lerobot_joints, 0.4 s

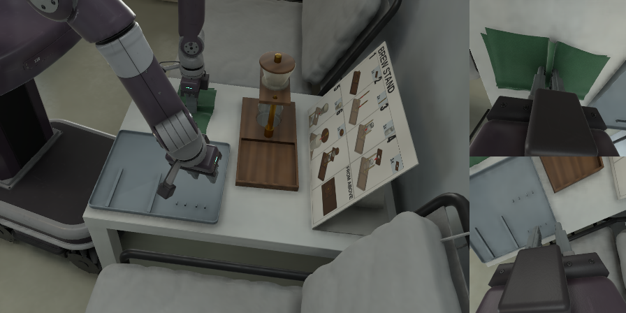R joints 1 49 26 75 47 32 -133, 528 -109 138, 10 39 -92, 99 1 11, 30. L joints 4 45 53 82 18 0 -8, 358 210 14, 0 0 -100, 24 -97 0, 15. Torso joints 482. Base. Camera 743 -652 844, -18 65 -74, 94 34 6
{"right_j1.pos": 0.8, "right_j2.pos": 49.4, "right_j3.pos": 26.5, "right_j4.pos": 74.9, "right_j5.pos": 46.6, "right_j6.pos": 32.3, "right_j7.pos": -133.1, "right_grip.pos": 32, "left_j1.pos": 4.0, "left_j2.pos": 45.3, "left_j3.pos": 53.4, "left_j4.pos": 81.5, "left_j5.pos": 18.0, "left_j6.pos": -0.1, "left_j7.pos": -8.0, "left_grip.pos": 16, "t1.pos": 481.8, "forward.pos": 0.0, "left.pos": 0.0, "turn_left.pos": 0.0}

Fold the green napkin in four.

{"right_j1.pos": 0.8, "right_j2.pos": 49.4, "right_j3.pos": 26.5, "right_j4.pos": 74.9, "right_j5.pos": 46.6, "right_j6.pos": 32.3, "right_j7.pos": -133.1, "right_grip.pos": 32, "left_j1.pos": 3.9, "left_j2.pos": 45.7, "left_j3.pos": 52.8, "left_j4.pos": 81.8, "left_j5.pos": 18.0, "left_j6.pos": -0.2, "left_j7.pos": -8.0, "left_grip.pos": 11, "t1.pos": 481.7, "forward.pos": 0.0, "left.pos": 0.0, "turn_left.pos": 0.0}
